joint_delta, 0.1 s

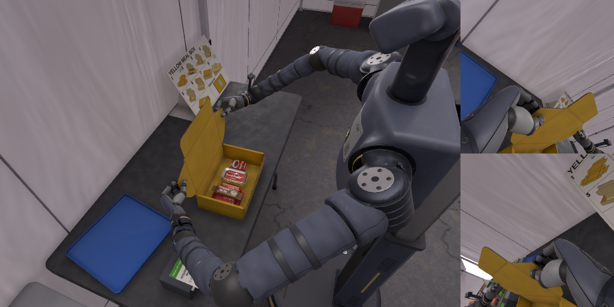R joints 60 51 -102 59 32 54 135, 601 -252 970, -1 100 0, 100 1 -9, 0, tips 16 39 124, 22 52 125, 5 52 125, -13 51 122, -28 50 109. L joints 64 44 -108 74 55 39 112, 600 118 968, 1 -100 -1, -100 -1 8, 0, tips 15 -39 124, 21 -52 124, 3 -51 126, -13 -52 121, -28 -50 109. Torso joints 779. Base. Camera 218 621 1759, 25 -63 -73, -94 -34 -3

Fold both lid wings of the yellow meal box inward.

R501503500505500498501500t503526488i497487494m499495497r501497499l500500500 L500502499502500500501500t503477489i499510496m501509496r501503499l500501500 B500500500
